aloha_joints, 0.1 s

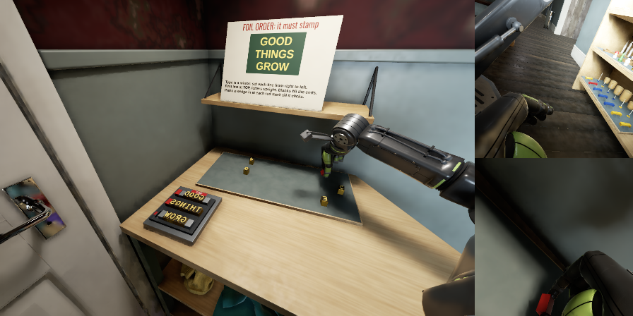R joints 104 86 -94 99 61 -81 52, 444 -555 928, -6 -6 -100, 76 -65 0, 9, tips 15 29 124, 16 62 125, 7 45 63, -10 42 56, -22 42 51. L joints 20 0 128 34 62 67 36, -63 380 401, -65 52 -56, 66 75 -6, 96, tips 15 12 123, 21 -106 124, 4 -106 125, -13 -107 122, -28 -104 102. Torso joints 306. Base. Head -26 31. Camera 101 -41 1299, 77 -38 -51, -44 -90 0
[0.346, 0.003, 2.229, 0.594, 1.080, 1.174, 0.621, 1.00, 0.015, 0.012, 0.123, 0.021, -0.106, 0.124, 0.004, -0.106, 0.125, -0.013, -0.107, 0.122, -0.028, -0.104, 0.102, 1.816, 1.498, -1.635, 1.734, 1.056, -1.418, 0.906, 0.10, 0.015, 0.029, 0.124, 0.016, 0.062, 0.125, 0.007, 0.045, 0.063, -0.010, 0.042, 0.056, -0.022, 0.042, 0.051, 0.306, 0.000, 0.000, 0.000, -0.452, 0.535]

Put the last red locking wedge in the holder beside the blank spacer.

[0.346, 0.003, 2.229, 0.594, 1.080, 1.174, 0.621, 1.00, 0.015, 0.012, 0.123, 0.021, -0.106, 0.124, 0.004, -0.106, 0.125, -0.013, -0.107, 0.122, -0.028, -0.104, 0.102, 1.808, 1.530, -1.621, 1.787, 1.086, -1.379, 1.063, 0.00, 0.017, 0.046, 0.119, 0.019, 0.045, 0.119, 0.007, 0.045, 0.063, -0.011, 0.042, 0.056, -0.021, 0.042, 0.052, 0.306, 0.000, 0.000, 0.000, -0.452, 0.535]
